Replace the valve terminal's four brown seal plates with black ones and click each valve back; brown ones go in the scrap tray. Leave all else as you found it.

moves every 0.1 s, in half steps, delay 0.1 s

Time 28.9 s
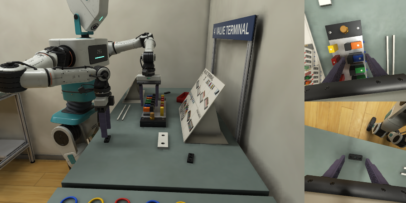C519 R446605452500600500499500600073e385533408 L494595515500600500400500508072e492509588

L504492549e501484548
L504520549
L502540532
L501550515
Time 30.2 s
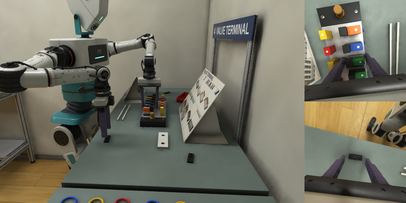C519 R446605452501600500499500600073e385533408 L495603526500600500400500508072e494511598

hold
hold
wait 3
L500486500
L501470502
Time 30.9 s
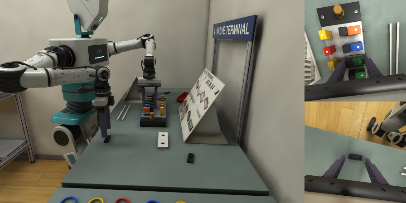C519 R446605452501600500499500600073e385533408 L495603526500600500400500508056e494511597

L501450506
L504436514
L510432535
L516440561
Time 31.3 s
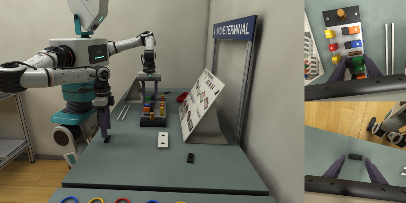C519 R446605452501600500499500600073e385533408 L496593528500600500400500508056e493506601

L522462587e485480585
L528486606e480494598
L531506616e476510602
L532518618e470520601
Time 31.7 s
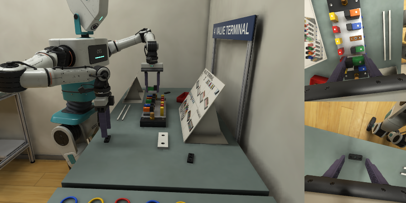C519 R446605452501600500499500600073e385533408 L500584546500600499400500508056e490502620

L532524618e464524597
L531528616e460528588
L529538612e458534580
L528550606e459534568
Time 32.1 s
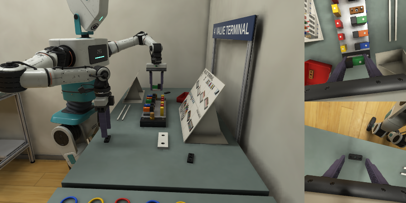C519 R446605452501600500499500600073e385533408 L508589572500600499400500508056e481508642

L524566588e471532545
L518578565
L511576537
L505562515
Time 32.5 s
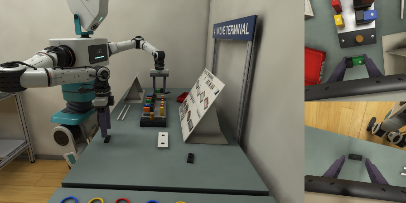C519 R446605452500600500499500600073e385533408 L513604592499600500400499508056e474516653

L502538504
L500520500499500498516
L499508498500500500500
L499504498
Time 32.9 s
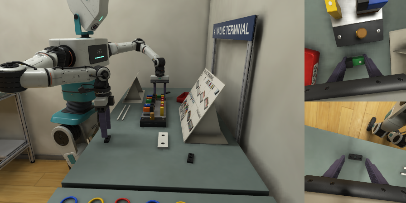C519 R446605452501600500499500600073e385533408 L513613594500600500400500508056e475519653

hold
hold
hold
hold
hold
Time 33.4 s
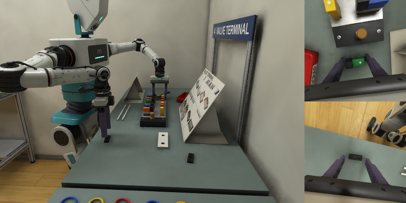C519 R446605452501600500499500600073e385533408 L513614594500600500400500508072e476519653

R501516502 L500468500
R503534501 L499434498
R502536499 L494420483
R500530500500500500500 L488418461e507464486
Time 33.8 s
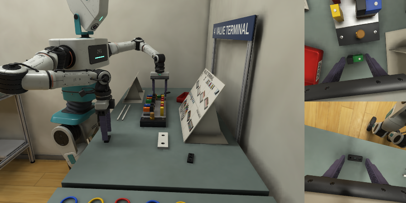C519 R446610452500600500499500600073e386534408 L513604593500600500400500508072e474518654

R500520500 L483428433e524458462
R500510500500500500473 L476442407
R500504500 L471458392
R500502500 L470470386
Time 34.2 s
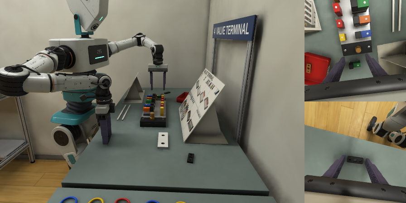C519 R446614452500600500499500600073e386536408 L509589576500600500400500508072e479510647

L469476384e542474407
L469480384e535472401
L469488384e529480398
L469498384e523490398
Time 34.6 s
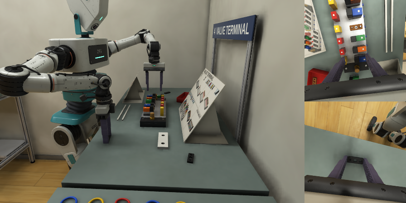C519 R446614452500600500499500600056e386535408 L502584551500600501400500508072e488503626

L473518398
L477538415
L483560442
L493572466
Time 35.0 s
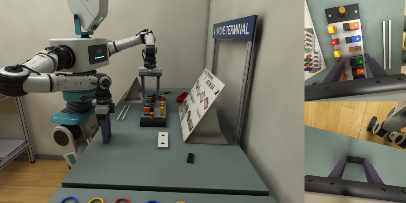C519 R446614452500600500499500600056e386536408 L496590529499600501400499508072e492504604

L498566486
L499554498
L500536500
L500520500499500498473
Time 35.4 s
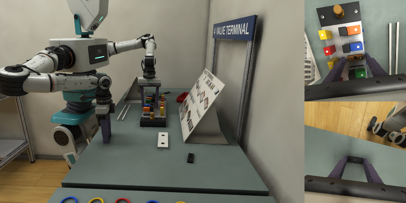C519 R446614452500600500499500600056e386536408 L495604526499600501400499508072e494511597

L502508499
hold
hold
hold
